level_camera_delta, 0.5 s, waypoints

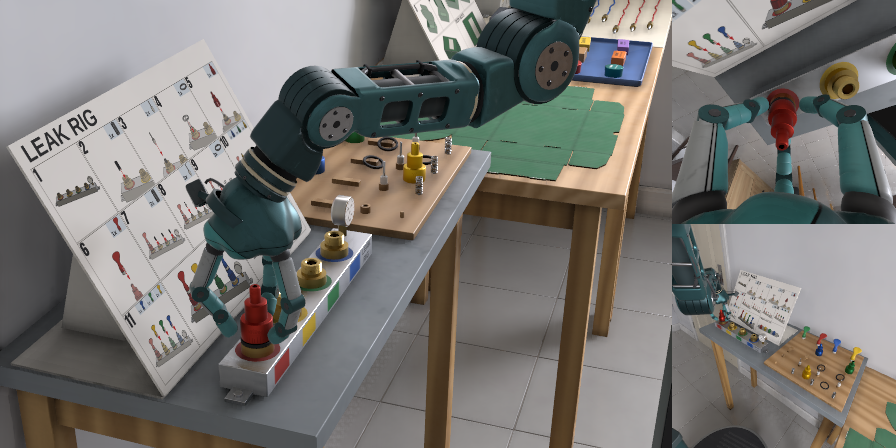R -87 550 916, 0 100 0, 96 0 27, 42, tips 0 -29 152, 26 15 152, -25 15 153. Base. Camera 605, 0 43 90, 100 0 0

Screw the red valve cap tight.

R500500500500500500486t500507500i493496500m503498499 B500500500
